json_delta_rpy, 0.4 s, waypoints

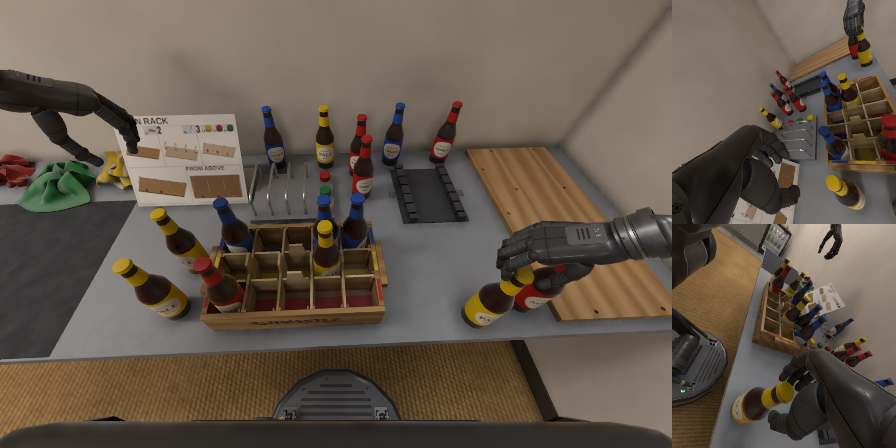R 276 -328 1006, 1 0 -100, 35 94 0, 43, tips 15 18 124, 21 75 125, 4 76 126, -13 76 122, -28 78 110. L 441 380 1145, 5 -7 -100, -57 82 -9, 40, tips 15 -19 125, 21 -74 125, 4 -74 126, -13 -75 122, -28 -76 110. Base. Head 0 52. Camera 72 0 1423, 61 0 -79, 0 -100 0

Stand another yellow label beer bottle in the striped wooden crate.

{"right": {"position": {"x": 0.6, "y": 0.1, "z": -0.4}, "rotation": {"roll": 0.0, "pitch": -0.1, "yaw": 0.0}, "grip": 0.35, "thumb": {"thumb_x": 0.7, "thumb_y": 8.1, "thumb_z": -0.1}, "index": {"index_x": 0.0, "index_y": -5.1, "index_z": -0.2}, "middle": {"middle_x": 0.0, "middle_y": -4.4, "middle_z": -0.2}, "ring": {"ring_x": 0.0, "ring_y": -2.6, "ring_z": 0.0}, "little": {"little_x": 0.0, "little_y": -2.9, "little_z": 0.0}}, "left": {"position": {"x": 0.2, "y": 0.0, "z": -0.1}, "thumb": {"thumb_x": 0.3, "thumb_y": -0.4, "thumb_z": 0.0}, "middle": {"middle_x": 0.0, "middle_y": 0.1, "middle_z": 0.0}, "ring": {"ring_x": 0.0, "ring_y": -0.1, "ring_z": 0.0}, "little": {"little_x": 0.1, "little_y": 0.6, "little_z": 0.0}}, "head": {"pan": -0.1, "tilt": 0.0}}
